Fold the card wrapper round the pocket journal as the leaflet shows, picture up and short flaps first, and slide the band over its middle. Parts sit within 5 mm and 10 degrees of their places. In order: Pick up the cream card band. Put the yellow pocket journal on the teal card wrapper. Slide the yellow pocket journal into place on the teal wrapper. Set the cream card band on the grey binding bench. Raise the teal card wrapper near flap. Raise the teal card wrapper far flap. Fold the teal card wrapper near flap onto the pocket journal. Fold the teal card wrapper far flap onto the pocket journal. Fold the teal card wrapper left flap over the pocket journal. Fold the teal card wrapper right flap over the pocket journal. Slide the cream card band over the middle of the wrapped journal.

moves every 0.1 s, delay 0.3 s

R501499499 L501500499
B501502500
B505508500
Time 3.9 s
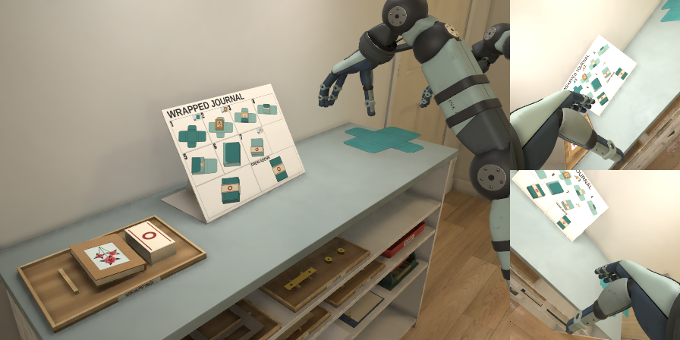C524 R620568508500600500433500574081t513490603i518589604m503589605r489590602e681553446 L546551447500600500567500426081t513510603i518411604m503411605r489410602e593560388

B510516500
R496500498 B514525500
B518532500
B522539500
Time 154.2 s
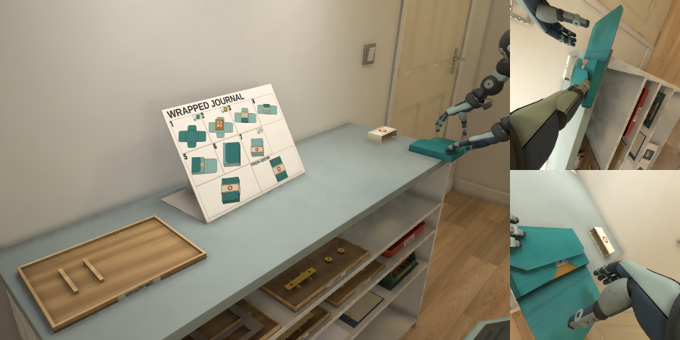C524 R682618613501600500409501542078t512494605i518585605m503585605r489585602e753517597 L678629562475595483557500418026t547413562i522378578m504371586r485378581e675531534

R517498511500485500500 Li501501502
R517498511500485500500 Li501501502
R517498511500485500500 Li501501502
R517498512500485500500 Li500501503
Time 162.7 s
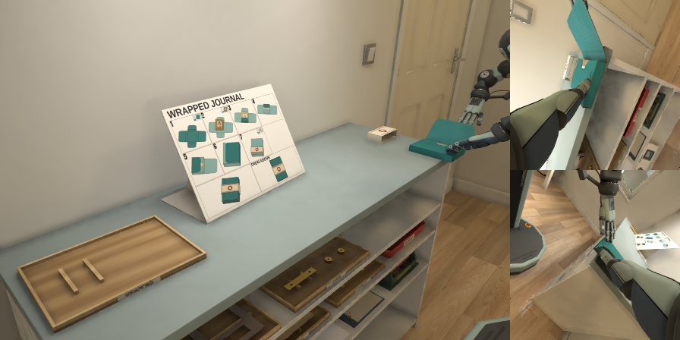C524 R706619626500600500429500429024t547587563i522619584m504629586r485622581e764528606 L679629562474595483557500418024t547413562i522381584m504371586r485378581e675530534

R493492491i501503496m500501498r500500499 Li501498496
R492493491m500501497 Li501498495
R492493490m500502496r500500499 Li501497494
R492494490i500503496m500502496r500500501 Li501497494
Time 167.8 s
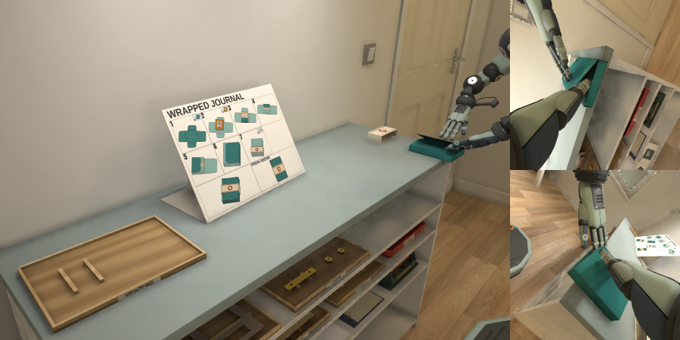C524 R682621602500600500429500430024t547587563i522618585m504629585r485622581e747527601 L678628562475595483557500418025t547413562i523379581m504371586r485378581e675530533

L492497489
L492497490
R500499499m500500501 L492497490
L492496490
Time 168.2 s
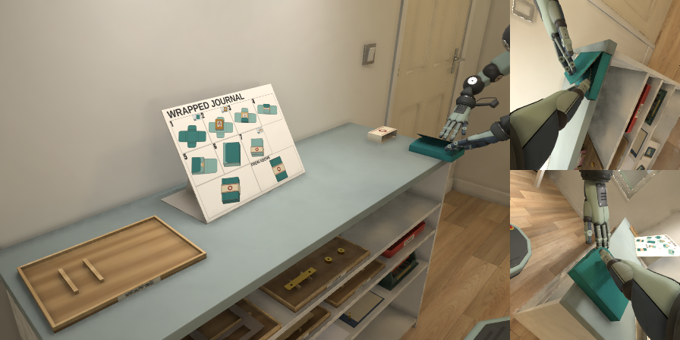C524 R682621602500600500429500430024t547587563i522618585m503629584r485622581e747527601 L675627558474595482557500418025t547413562i523380582m504371586r485378581e675526531

L492496490
Rm500499501 L491496489
Rm500499502 L491496489
L492496491
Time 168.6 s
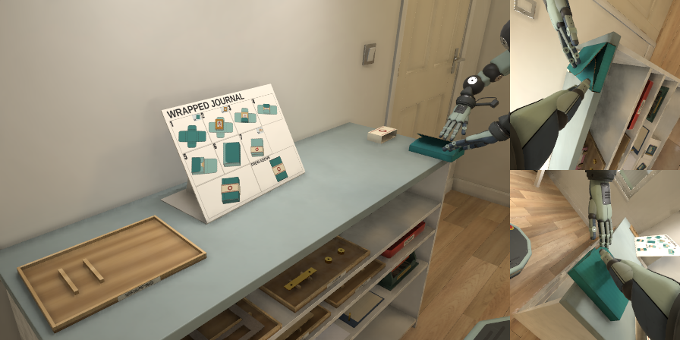C524 R682621602500600500429500430024t547587563i522618584m504629584r485622581e747527601 L672625554474595482557500418025t547413562i523380582m504371586r485378581e672524529

Rm500499502 L493497493
L495498494
L497498495
hold
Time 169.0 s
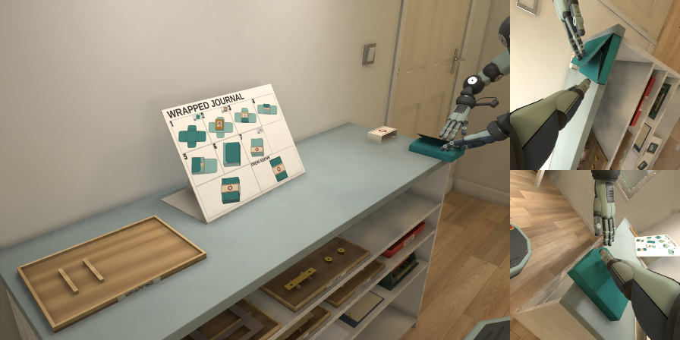C524 R682621602500600500429500430024t547587563i522618584m504629585r485622581e747527601 L668624550474595483557500418025t547413562i523380582m504371586r485378581e669522527

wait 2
R500500498
R500501498
R500503497
R499504497
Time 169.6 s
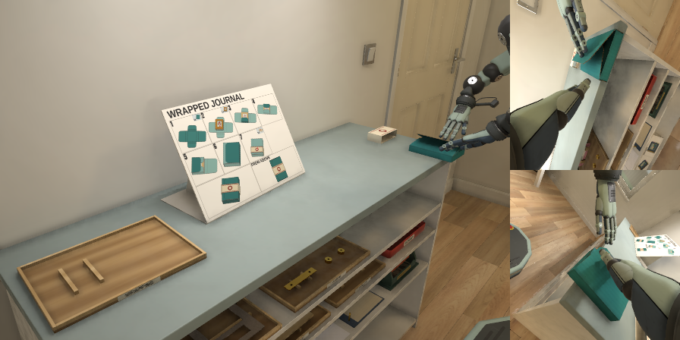C524 R682621602500600500429500430024t547587563i522618584m504629586r485622581e747527601 L667623549474595482557500418025t547413562i523380582m504371586r485378581e668521526

R499505497
R499505497
R500506497
R500507498m501499501
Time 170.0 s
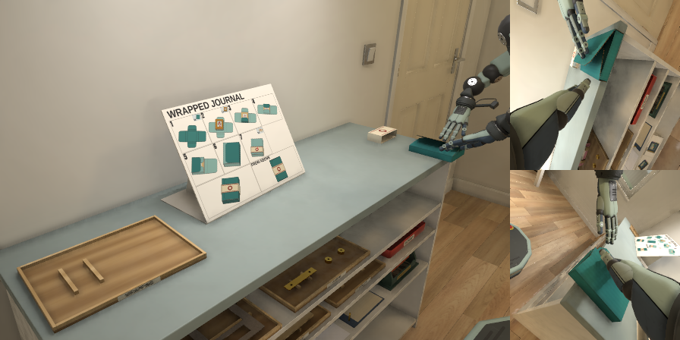C524 R681622601500600500429500430024t547587563i522618584m503629586r485622581e747527601 L667623549474595482557500418025t547413562i523380582m504371586r485378581e668521526

R500507498
R499506498
R499505498
R499504499
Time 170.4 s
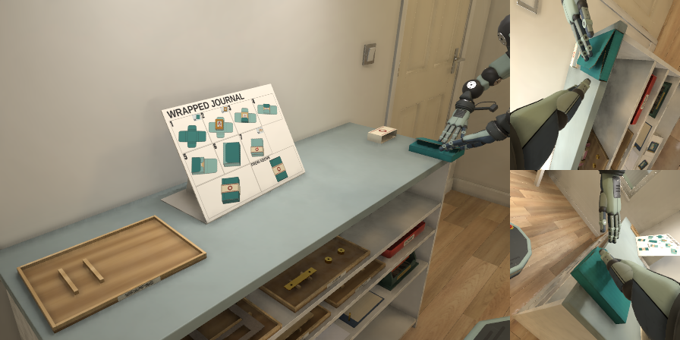C524 R681625601500600500429500430024t547587563i522618584m503629585r485622581e746529602 L667623549474595482557500418025t547413562i523380582m504371586r485378581e668521526

R500503499
hold
R500500498
R500500498
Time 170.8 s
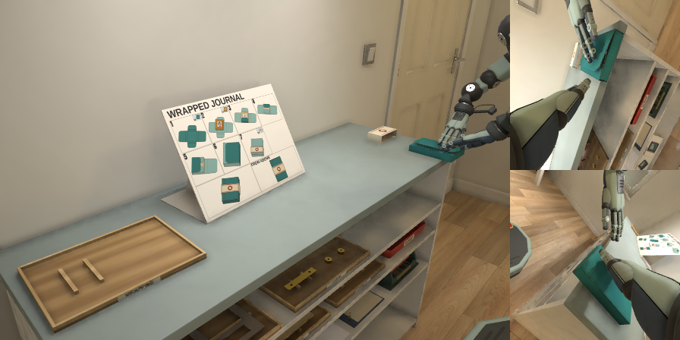C524 R681628601500600500429500430024t547587563i522618584m504629586r485622581e745531602 L667623549474595482557500418025t547413562i523380582m504371586r485378581e668521526

hold
hold
hold
Rm500499501
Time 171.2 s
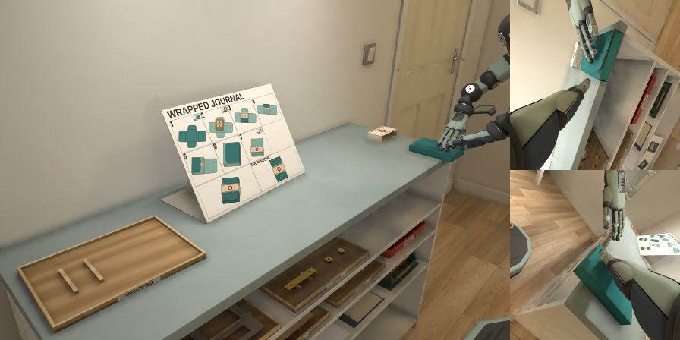C524 R681628600500600500429500430024t547587563i522618584m504629586r485622581e744531602 L667623549474595482557500418025t547413562i523380582m504371586r485378581e668521526

R501500499
R501501499
hold
R500501498m500499501
R500501498
hold
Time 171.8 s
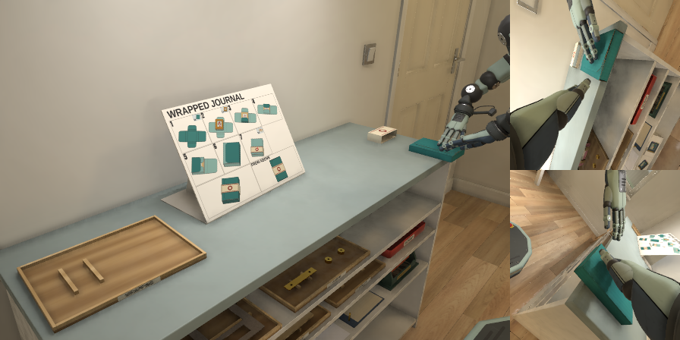C524 R681629600500600500429500430024t547587563i522618584m504629586r485622581e744531602 L667623549474595482557500418025t547413562i523380582m504371586r485378581e668521526

hold
R500500499 L497499501501502500500
L493498503502503499500
L487497507503506497500
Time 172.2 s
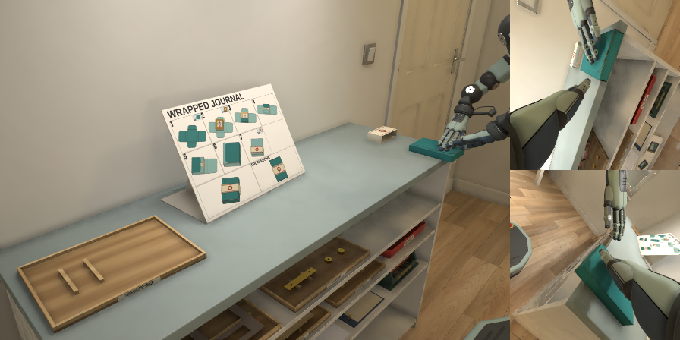C524 R681629600500600500429500430024t547587563i522618584m503629586r485622581e744531602 L667623549474595482557500418025t547413562i523380582m504371586r485378581e668521526

Rm500499502 L481496511505509496500
L476495514506511495500
L473495516507512494500
Ri500502497m501500500 L472495518508512494500
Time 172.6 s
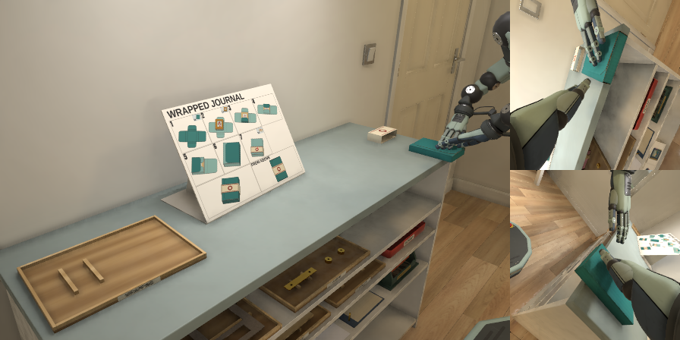C524 R681629600500600500429500430024t547587563i522618584m503629585r485622581e744532602 L663623552476596487551501414025t547413562i523380582m504371586r485378581e663521523

Rm500499501 L473496520508512495500
L477498523506511497500e464524464
R501500499m500499500 L480500526504510497500
L482502529504510497500
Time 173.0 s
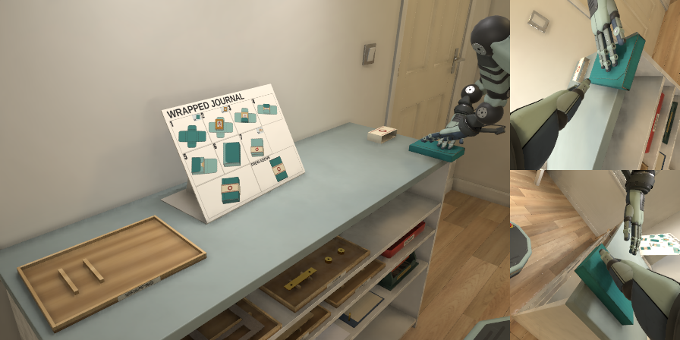C524 R681629600500600500429500430024t547587563i522618584m504629585r485622581e744532602 L652621560483599501536507407025t547413562i523380582m504371586r485378581e641523505

Rm500499501 L483502530505509498500
Rm500498502 L484502529504509498500
L484502528504509497500
L484502528504509497500
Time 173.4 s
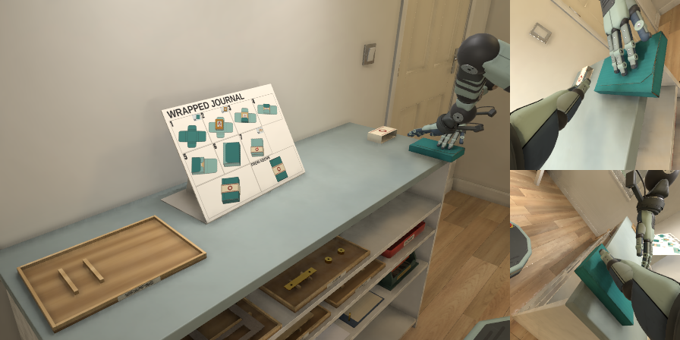C524 R681629600500600500429500430024t547587563i522618584m504629585r485622581e744532602 L643622572488599509523512403025t547413562i523380582m504371586r485378581e630532494

Rm500499502 L484503528504509497500
L484503529504509497500
Rm500498503 L483503528505508498500
L484503529505508498500
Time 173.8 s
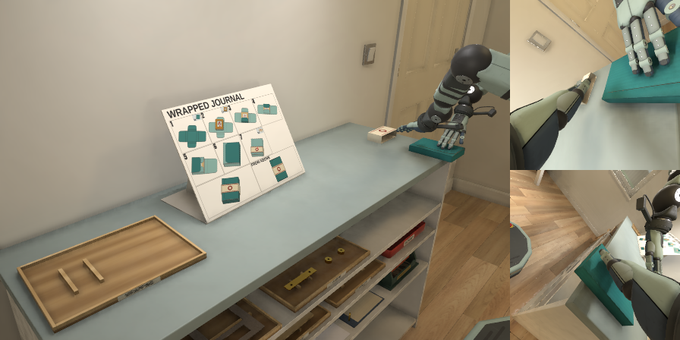C524 R681629600500600500429500430024t547587563i522618584m503629585r485622581e744531602 L635623587494598516509517402025t547413562i523380582m504371586r485378581e628540496

Rm501499502 L486504529504507498500
Rm501499501 L489505530503506499500
L491507529503505499500
L493508525502504500500
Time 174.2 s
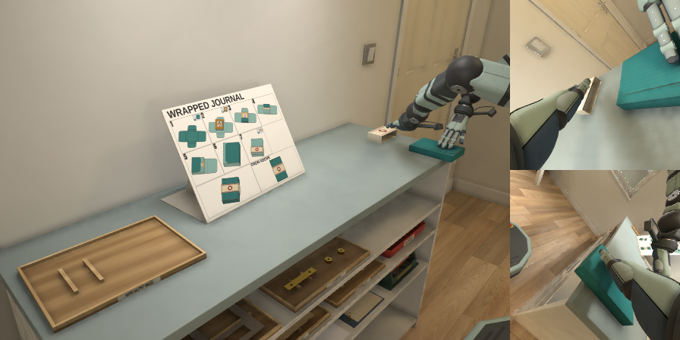C524 R681629600500600500429500430024t547587563i522618584m503629586r485622581e744531602 L628624598499598522499522402025t547413562i523380582m504371586r485378581e628545501

L495509521502503500500
L498508513
L500507506
hold
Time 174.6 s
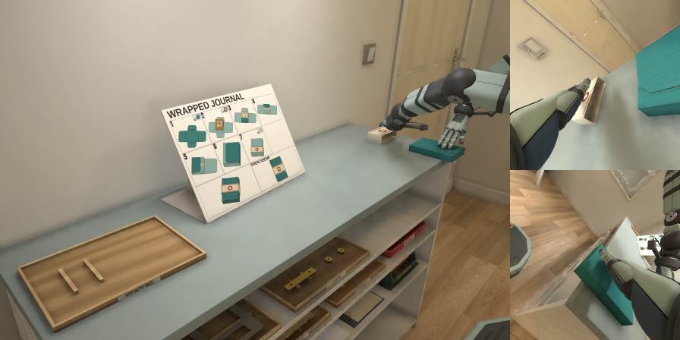C524 R681629600499600500429499430024t547587563i522618584m504628587r485622581e744531602 L624628610502597525492525403025t547413562i523380582m504371586r485378581e632554511

Rm500500499
hold
Rm500500499
Rm500500498
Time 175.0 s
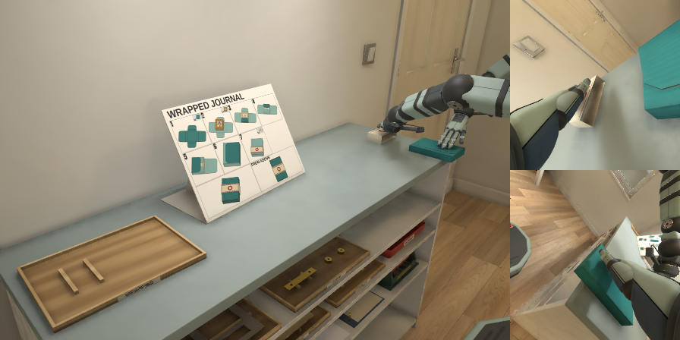C524 R681629600499600500429499430024t547587563i522618584m504628587r485622581e745531602 L624630613502597526491526404025t547413562i523380582m504371586r485378581e634559515

Rm500500498
Rm500500498
Rm500501497
Rm500502496
Rm500502495
Rm500503494
Rm500503493
Rm500500499
Ri500502497m500498503
L501500499
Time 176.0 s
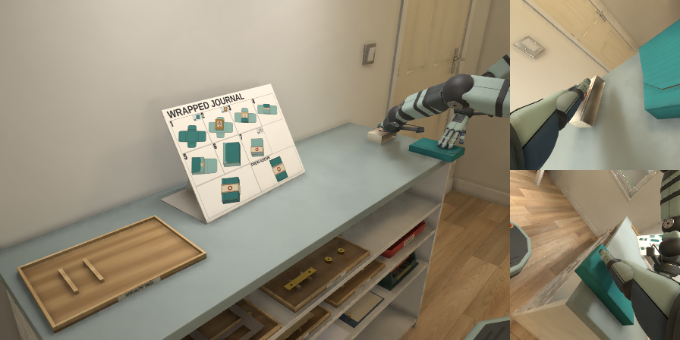C524 R681629600500600500429500430025t547587563i522619584m504630583r485622581e744531602 L624630613502597526491526404025t547413562i523380582m504371586r485378581e634559515

Ri500502496m500498504 L501501499
Ri500502496m500498504 L501502499
Ri500502495m500499501 L500503499
Ri500500499m500499502 L500503499
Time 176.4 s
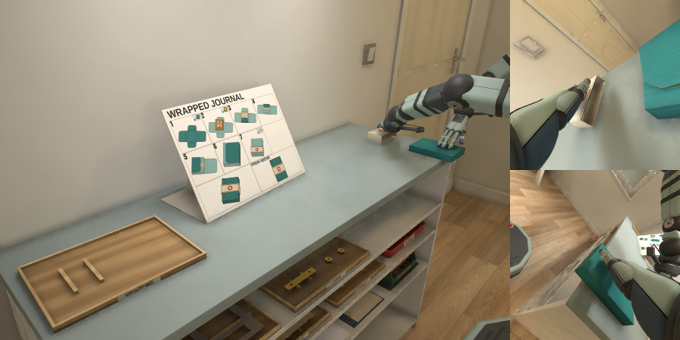C524 R681629600500600500429500430025t547587563i522619584m504630583r485622581e744531602 L624630613502597526492526404025t547413562i523380582m504371586r485378581e634559515

Ri500501499 L501502499
Ri500501500 L501501499
Rm500499501
Ri500500499m500500499
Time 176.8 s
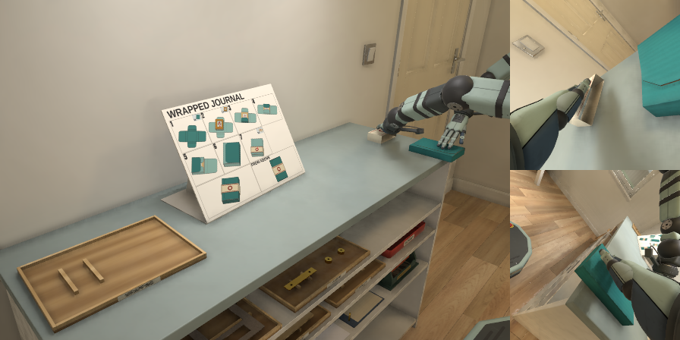C524 R681629600500600500429500430025t547587563i522620581m504630584r485622581e744531602 L624632613502597526492526404025t547413562i523380582m504371586r485378581e635560515

hold
Rm500499502
Ri500501499
Rm500498503
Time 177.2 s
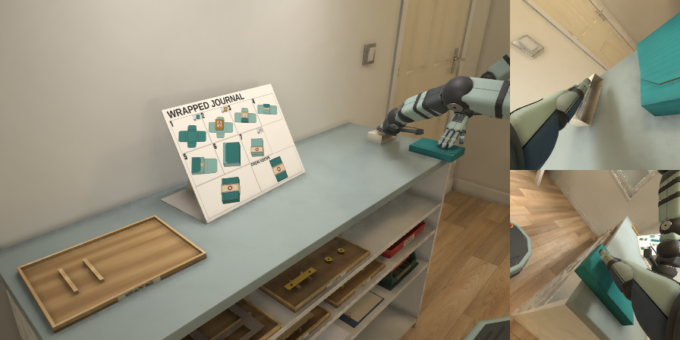C524 R681629600500600500429500430026t547587563i522621581m504630585r485622581e744531602 L624632613502597526491526404025t547413562i523380582m504371586r485378581e635560515

Rm500499501
Ri501502498m500498502 L501500499
Rm500499501 L501501498
L501502498
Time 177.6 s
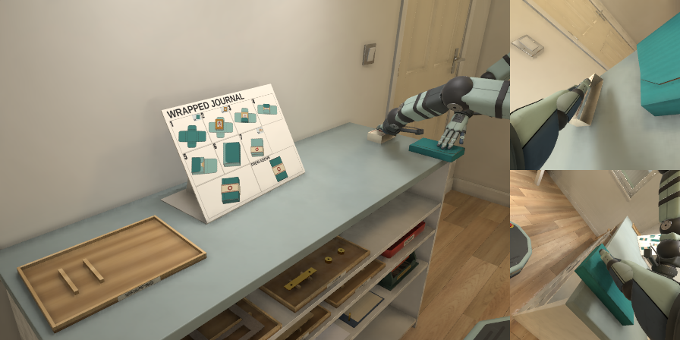C524 R681629600500600500429500430025t547587563i522620582m504630585r485622581e744531602 L624632613502597526491526404025t547413562i523380582m504371586r485378581e635560515

Rm500499501 L500501498
Rm500498502 L500501498
Rm500498501 L500502498
Rm500498502
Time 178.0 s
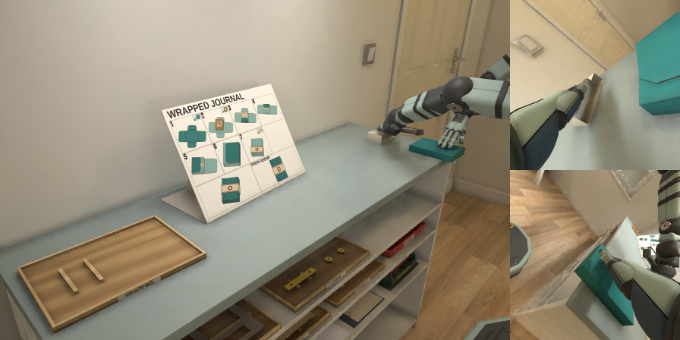C524 R681629600500600500429500430026t547587563i523621581m504630585r485622581e744531602 L624633613502597526491526404025t547413562i523380582m504371585r485378581e635561515

Rm500498502
Rm500497503 L501501499
Lm500502502
L501501498i499500500m500502503
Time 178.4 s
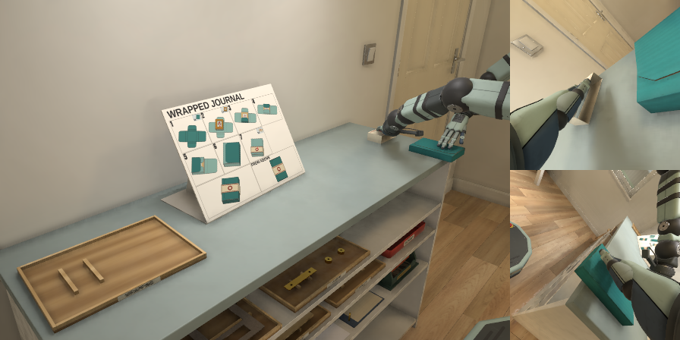C524 R681629600500600500429500430025t547587563i523621581m504629585r485622581e744531602 L624633613502596526491526404026t547413562i523380581m504370584r485378581e635561515

Rm500497503 Lr500500501
Lm500503503
L501501499m500502502
Lr501500500
Li500501501m499504504
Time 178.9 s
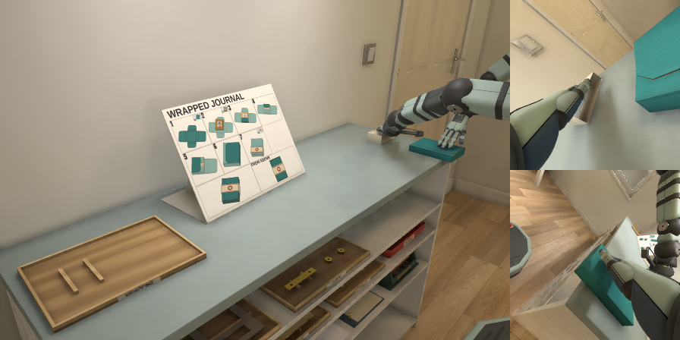C524 R681629600500600500429500430025t547587563i523621581m504628586r485622581e744531602 L624634613502596527491527404026t547413562i522379581m504369584r485378581e634561515

hold
Rm501498503 L502501498
L503501496i500501501r500501501
Rm500497504 L504501494m500504505
Rm500498502 L506501493i501501502r499500500
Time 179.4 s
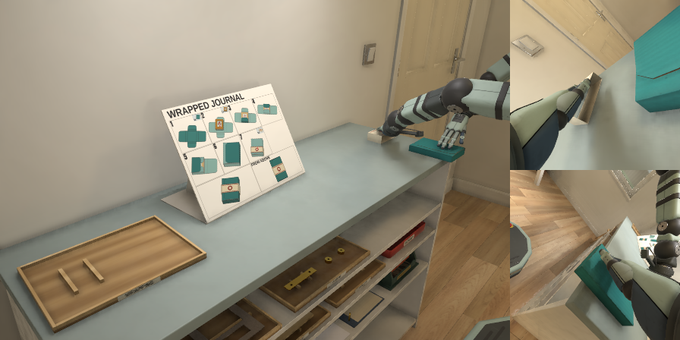C524 R681629600500600500429500430025t547587563i523621581m504628586r485622581e744531602 L624634613502596527491527404026t547413562i522379581m504370584r486377581e634562515

L508501492r500501501
L510501491m501505505r500501501
L510501490i501502502m502505506
Rm500498503 L510501490i500503503
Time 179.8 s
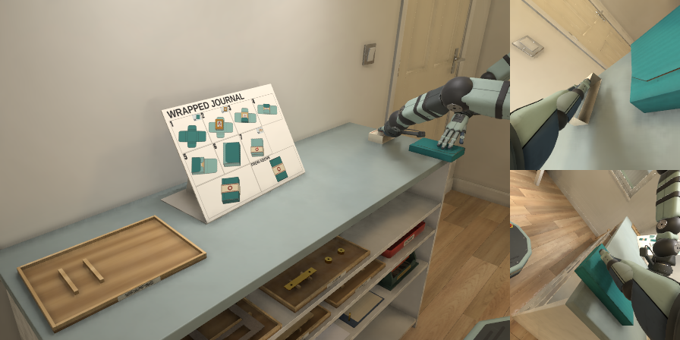C524 R681629600500600500429500430025t547587563i523621581m504628586r485622581e744531602 L625634611502596527492527404026t547413562i522379581m503370584r485378581e633560514

L509501491
Rm500498502 L509501491i501500500m502504504
Rm500499502 L509501490
L510501490
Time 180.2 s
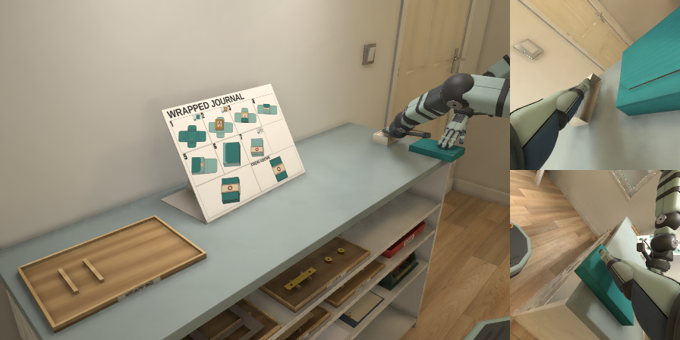C524 R681629600500600500429500430025t547587563i523621581m504629586r485622581e744531602 L628633608502596527492527404025t547413562i522380582m503371585r485378582e632557511

L510501491i500500499m502504504
Rm500497503 L509501491
Rm500497504 L509500491
Rm500497503 L509500491
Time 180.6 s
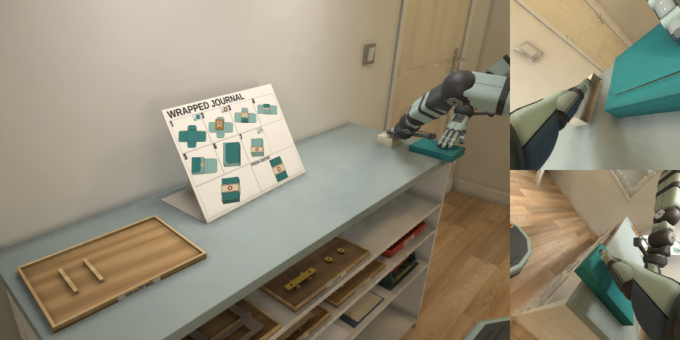C524 R681629600500600500429500430025t547587563i523621581m504629586r485622581e744531602 L632633605502596527492527404025t547413562i523380582m504371586r485378582e630555508

Rm500498502 L509501491m501504504
Rm500497502 L509501491
Rm500499501 L509500491
L509500491
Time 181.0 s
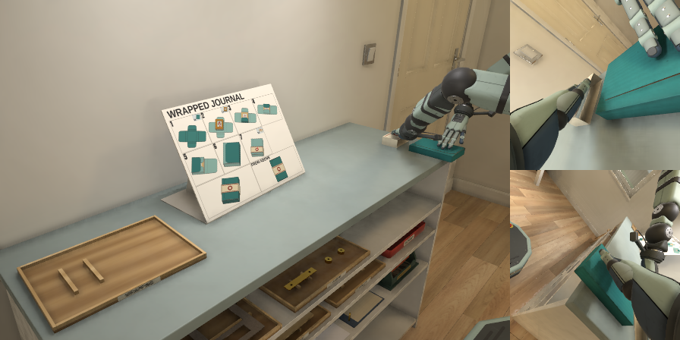C524 R681629600500600500429500430025t547587563i523621581m504629586r485622581e744531602 L635633602502596527492527404025t547413562i523380581m504372586r485378582e630553507

L508500492m501504505
L507500493
L505501495m500504504
L503501496
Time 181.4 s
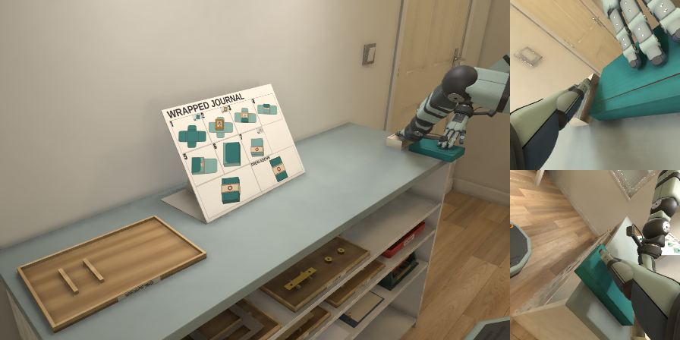C524 R681629600500600500429500430025t547587563i523621581m504629586r485622581e744532602 L639633598502596527492527404025t547413562i523380581m504372586r485378582e629552505

hold
hold
hold
hold
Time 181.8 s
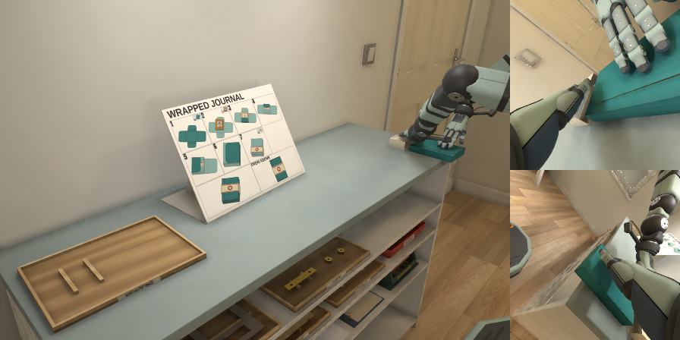C524 R681629600500600500429500430025t547587563i523621581m504629585r485622581e744531602 L640633596502596527492527404025t547413562i523380581m504372586r485378582e628551504

L501501499499501500500
L502501498
L502502497499502500500
L502501497
L503501497499502500500m502504505
Rm500498502 L503502497499502500500
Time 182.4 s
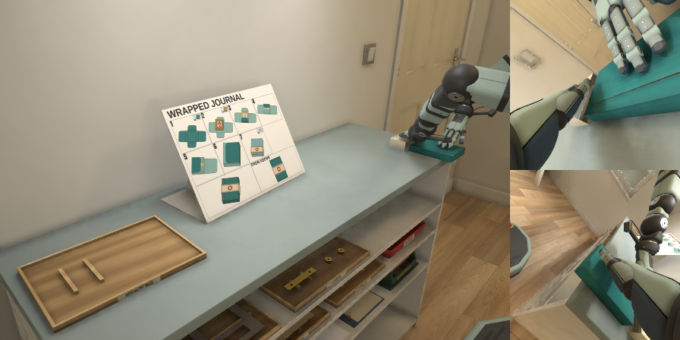C524 R681629600500600500429500430025t547587563i523621581m504629585r485622581e744531602 L641633596503596526490527404025t547413562i523380581m503371585r485378582e628551504

L503502496
L504501496
L504501496
L504501496
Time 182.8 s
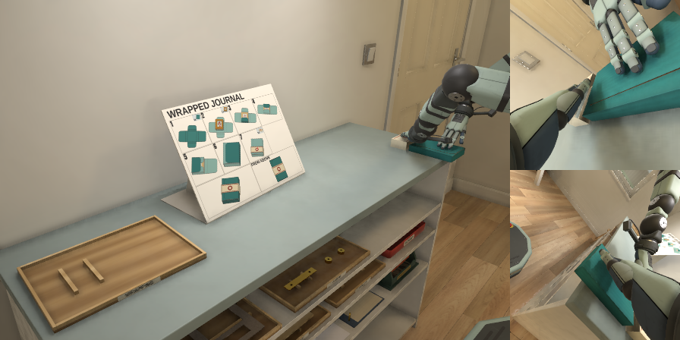C524 R681629600500600500429500430025t547587563i523621581m504629586r485622581e744531602 L641633595503596527489527404025t547413562i523380581m503370585r485378582e628551503

L504502496
L504502496
L503501496m502504505
L503501496
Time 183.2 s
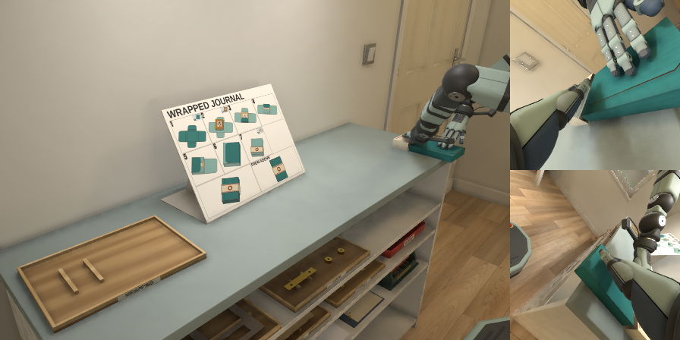C524 R681629600500600500429500430025t547587563i523621581m504629586r485622581e744531602 L643633594503596526489527404025t547413562i523380581m503371585r485378582e628550503

L503501496m503505506
L503502497m503508508
L503502497
hold
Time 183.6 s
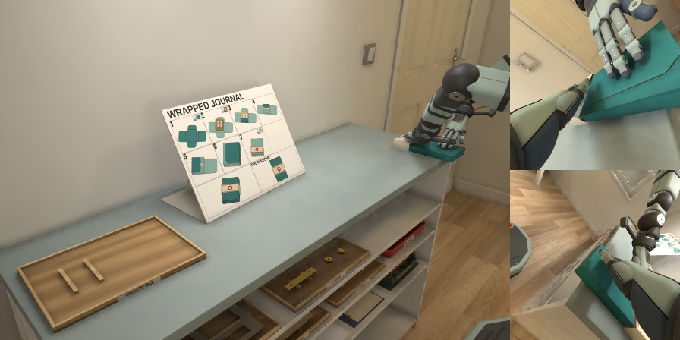C524 R681629600500600500429500430025t547587563i523621581m504629585r485622581e744531602 L644633593503596526489527404025t547413562i523380581m503370585r485378582e627550502

Lm503505504
hold
hold
hold
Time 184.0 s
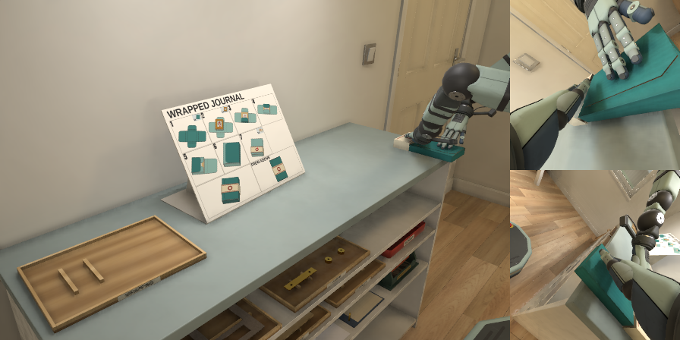C524 R681629600500600500429500430025t547587563i523621581m504629585r485622581e744531602 L644633593503596527489527404025t547413562i523380581m503371586r485378582e627550502

Lm502504504
L501503498
L501504498
L501504498i499501501m501503504
Li499501501
L501504498m501504506
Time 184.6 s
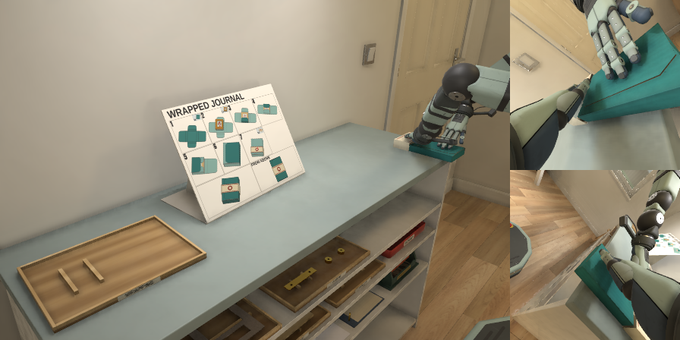C524 R681629600500600500429500430025t547587563i523621581m504629586r485622581e744531602 L644634593503596527489527404025t547413562i523379580m504370584r485378581e627550502

Li500501501m501506507
L501504498i500502503m501507508
Lm501506507r500502502
L501505498i500501502m501507507
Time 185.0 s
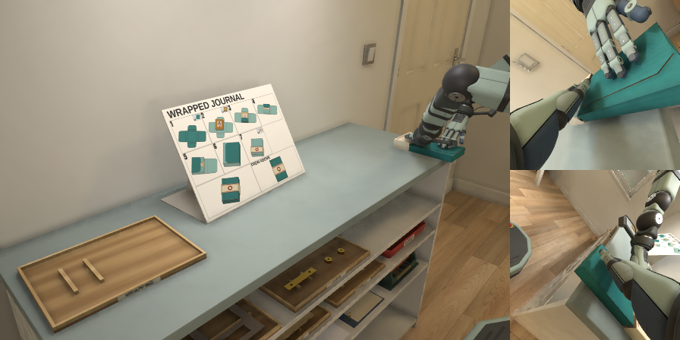C524 R681629600500600500429500430025t547587563i523621581m504629586r485622581e744531602 L644634592503596527489527404026t547413562i522379580m504369583r485377581e627550502

Lm501506507r501502502
Lr501502503
Lm501508508
Li500502502m501507507
Lm501507507
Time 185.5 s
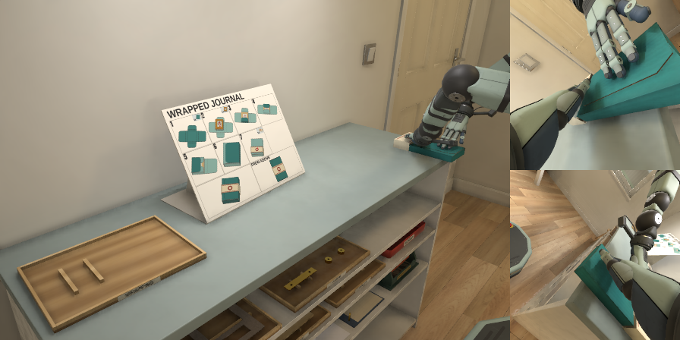C524 R681629600500600500429500430025t547587563i523621581m504629586r485622581e744532602 L644634592503596528489528405026t547413562i522379580m504370584r485378581e627551502

Li500502502m501509509r500501501
hold
hold
Lm501509509r501502502
L501506497i500502502
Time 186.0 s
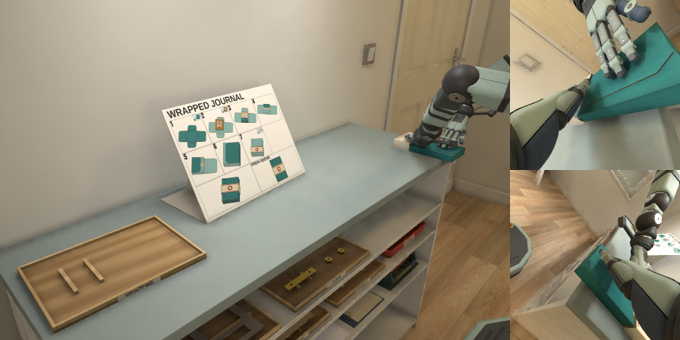C524 R681629600500600500429500430025t547587563i523621581m504629586r485622581e744532602 L644634593503596528489528405026t547413562i522379581m504370584r485378581e627551502

L502506496r501503503
Li500502503m501509510
L503505496m501510510
L503505495
L503506495i501501502
L504506494
